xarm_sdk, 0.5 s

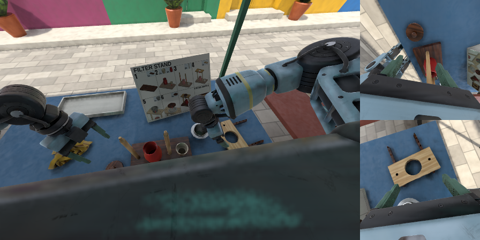R 347 -237 119, -8 -57 -81, -100 8 5, 110. L 326 248 201, -13 -24 -96, 87 -50 1, 85. Base. Camera 126 -12 596, 56 -9 -83, -16 -99 0
right.set_servo_cartesian([347.1, -236.5, 119.5, 176.7, -35.3, -92.5])
right.set_gripper_position(850)
left.set_servo_cartesian([325.7, 247.9, 201.2, 179.5, 15.6, 59.8])
left.set_gripper_position(655)
base.move(0.0, 0.0, 0.0)

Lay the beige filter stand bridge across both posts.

right.set_servo_cartesian([351.7, -255.7, 111.1, 178.0, -31.7, -71.7])
left.set_servo_cartesian([325.8, 247.8, 201.0, 179.6, 15.6, 59.8])
base.move(0.1, 0.0, 0.0)
